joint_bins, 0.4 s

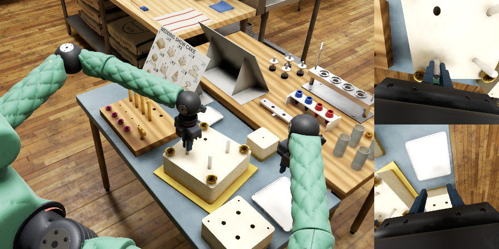R joints 113 76 -104 102 -84 96 -134, 701 -587 232, 1 0 -100, -35 -94 -1, 49. L joints 100 11 -96 97 99 -84 65, 688 -193 156, -1 0 -100, -34 -94 0, 14. Torso joints 539. Base. Camera -151 -743 1151, 63 41 -66, 56 -83 1

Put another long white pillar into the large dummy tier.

128 128 128 128 128 128 128 115 127 128 128 128 127 128 128 0 128 128 128 128
